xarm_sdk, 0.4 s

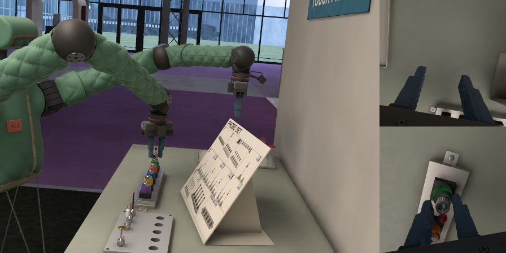R 621 166 927, 0 0 -100, 68 73 0, 26. L 873 329 1093, 0 0 -100, 30 -95 0, 46. Base. Camera 1300 -1466 1375, -32 93 -19, 94 34 8
right.set_servo_cartesian([620.6, 166.2, 926.8, 179.9, -0.4, 137.1])
right.set_gripper_position(201)
left.set_servo_cartesian([872.7, 329.3, 1092.6, 179.9, 0.1, 17.6])
left.set_gripper_position(354)
base.move(0.0, 0.0, 0.0)

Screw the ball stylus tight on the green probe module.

right.set_servo_cartesian([620.6, 166.7, 926.4, 180.1, -0.1, 188.2])
left.set_servo_cartesian([872.9, 329.5, 1092.2, 180.0, 0.1, 17.6])
